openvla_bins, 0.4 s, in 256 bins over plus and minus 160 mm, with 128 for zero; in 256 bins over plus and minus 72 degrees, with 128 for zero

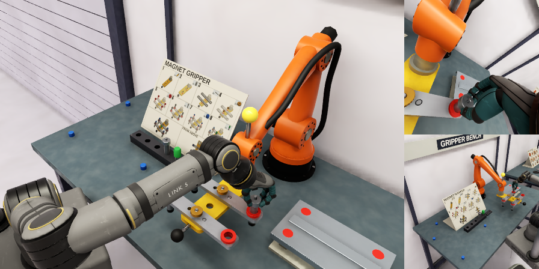R 130 160 768, -1 79 61, 96 -17 23, 15, tips 13 24 104, 19 53 106, 3 50 104. Base. Camera 782, 1 -80 -60

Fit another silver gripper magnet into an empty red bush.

127 139 136 128 128 128 0 128 128 128 128 128 128 128 128 128 128 128 128
